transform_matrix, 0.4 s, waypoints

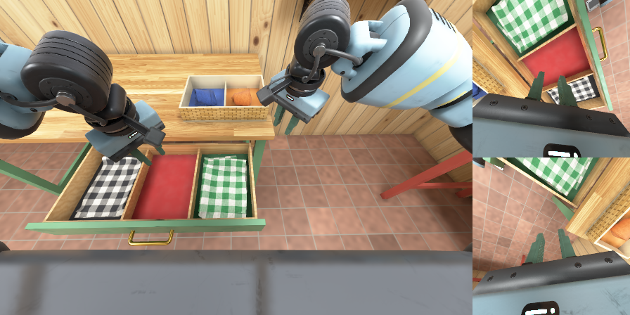R 511 -124 957, 14 0 -99, 72 68 10, 28. L 425 200 941, 13 1 -99, -74 67 -9, 28. Base. Head 0 55. Camera 203 0 1248, 57 0 -82, 0 -100 0
right matrix: -0.676 0.724 0.137 0.511 0.731 0.682 0.002 -0.124 -0.092 0.102 -0.991 0.957; gripper: 0.028
left matrix: -0.661 -0.739 0.131 0.425 -0.745 0.668 0.005 0.200 -0.091 -0.094 -0.991 0.941; gripper: 0.028
base: 0.000 0.000 0.000
head: 0.001 0.960

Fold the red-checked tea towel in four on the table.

left matrix: -0.661 -0.739 0.130 0.425 -0.744 0.668 0.005 0.200 -0.091 -0.093 -0.991 0.940
base: 0.001 0.007 0.000
